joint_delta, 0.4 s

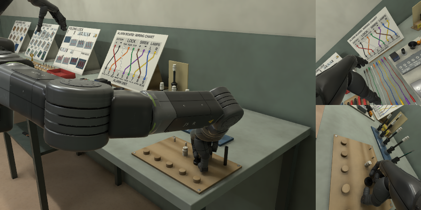R joints 96 91 -97 85 126 -63 -70, 421 -505 801, 0 0 -100, 60 80 0, 21, tips 16 22 106, 17 72 107, 6 43 74, -10 40 66, -21 39 60. L joints 114 71 -56 108 87 -104 35, 438 361 1104, 0 0 -100, -100 0 0, 96, tips 15 12 123, 21 -106 124, 4 -106 125, -13 -107 122, -28 -104 102. Torso joints 180. Base. Camera -113 -926 1197, 64 70 -32, 74 -68 0

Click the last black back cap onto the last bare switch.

R499499499499499502499492t501505500i500493501m500500500r500500500l500500500 L500499500500500500500500 B500500500
